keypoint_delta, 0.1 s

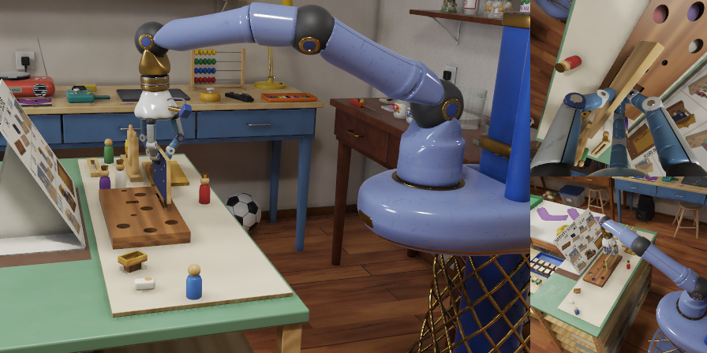R -214 388 1389, 4 100 2, -94 5 -35, 3, tips 0 -14 146, 4 5 146, -6 5 146. Base. Camera 521, 1 29 96, 100 -4 0

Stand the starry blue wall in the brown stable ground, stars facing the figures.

R501502499514499505484500495t500520488i475483478m525485479 B500500500
